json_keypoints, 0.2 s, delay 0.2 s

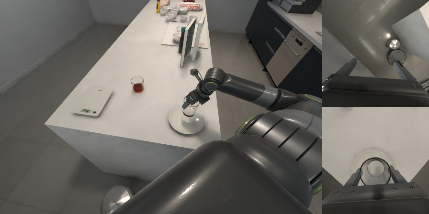R 399 -428 127, 34 0 -94, 0 -100 0, 79. L 471 640 480, 0 0 -100, 0 -100 0, 110. Camera 118 -44 638, 52 -37 -77, -57 -82 0
{"right": {"points": [358.4, -428.1, 239.3, 399.3, -378.7, 126.3, 399.3, -478.2, 126.7]}, "left": {"points": [470.9, 640.4, 600.3, 470.7, 575.3, 480.3, 470.8, 705.3, 480.3]}}

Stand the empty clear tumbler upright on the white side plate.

{"right": {"points": [347.7, -407.7, 218.8, 388.3, -360.7, 106.0, 388.4, -454.7, 106.0]}, "left": {"points": [470.6, 640.6, 600.1, 470.5, 575.6, 480.2, 470.6, 705.6, 480.1]}}
